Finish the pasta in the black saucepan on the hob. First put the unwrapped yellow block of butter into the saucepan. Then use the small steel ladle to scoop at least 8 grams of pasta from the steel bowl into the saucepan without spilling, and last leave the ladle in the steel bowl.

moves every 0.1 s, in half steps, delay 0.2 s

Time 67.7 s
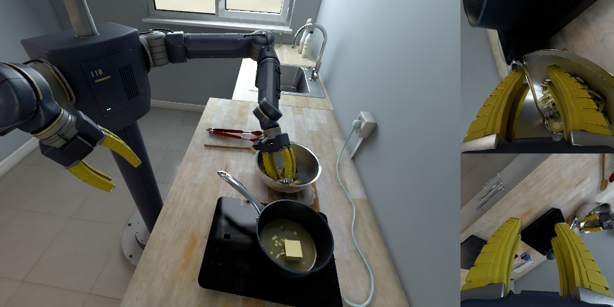C544 R440597334537591517567461563057e351568276 L553644371525568431431562536033e537573493

L488458529
L489448531e493460535
L489436533e489450537
L489422531e485446539
L487416533e483444540
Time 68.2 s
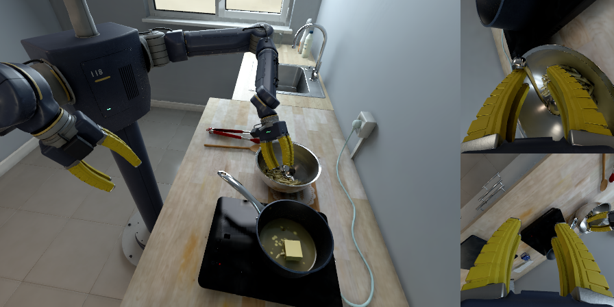C544 R440597334537591517567461563057e351568276 L550634378526568431431563535033e536567501

L487414533e481444540
L489412531e479446540
L489410531e477446538
L489408531
L489406531
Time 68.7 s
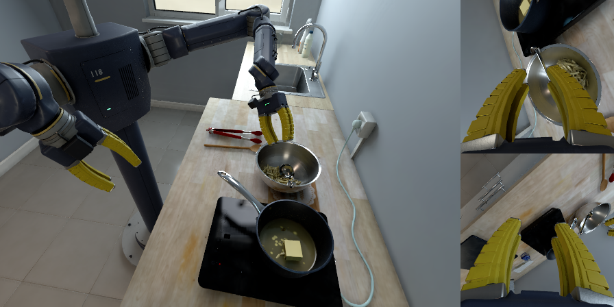C544 R440597334537591517567461563057e351568276 L547612387526568431431563535033e531553512

L490420525
L492440519
L497466510
L500486504
L500498500
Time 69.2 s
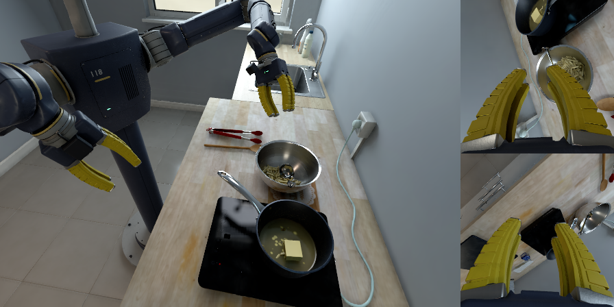C544 R440597334537591517567461563057e351568276 L544590395526568431431563536033e525542521

hold
hold
hold
hold
hold
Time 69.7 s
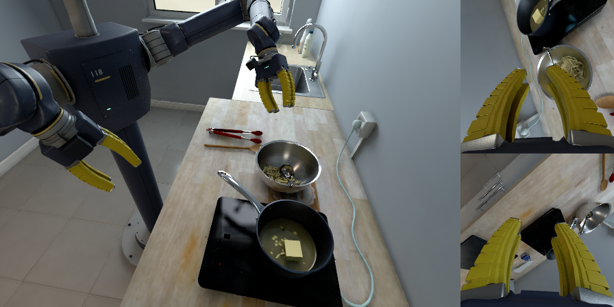C544 R440597334537591517567461563057e351568276 L544588395526568431430562536033e525542522

hold
hold
hold
hold
hold
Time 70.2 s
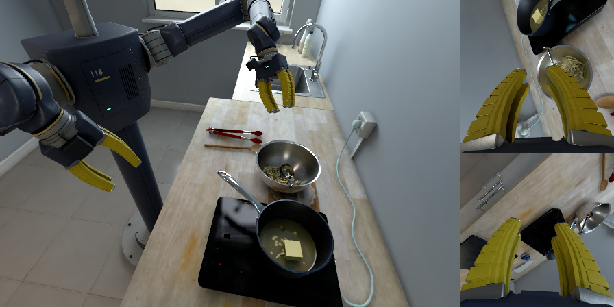C544 R440597334537591517567461563057e351568276 L544588395526568431430562536033e525542522

done
